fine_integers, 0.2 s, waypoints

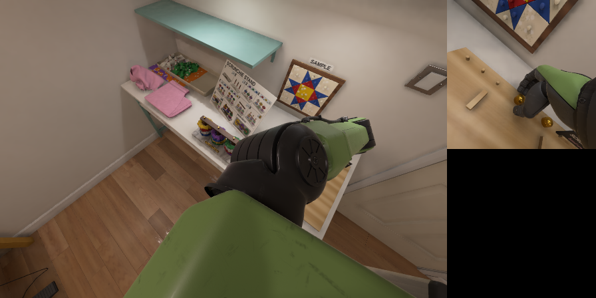R -93 -725 785, 0 1 -100, -1 -100 -1, 35, tips 15 22 124, 24 72 125, 6 72 125, -10 40 66. Base. Head -58 60. Camera 85 -57 1536, 26 -42 -87, -85 -53 0
-9252,-72461,78460,-31345,139,24,3484,1466,2230,12426,2369,7205,12544,640,7221,12541,-987,4033,6573,0,0,0,-10124,10491

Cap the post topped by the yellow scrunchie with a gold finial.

-9249,-72375,78294,-31325,158,42,3514,1460,2200,12430,2419,7208,12500,638,7157,12545,-985,4033,6582,1,-1,1,-10122,10487
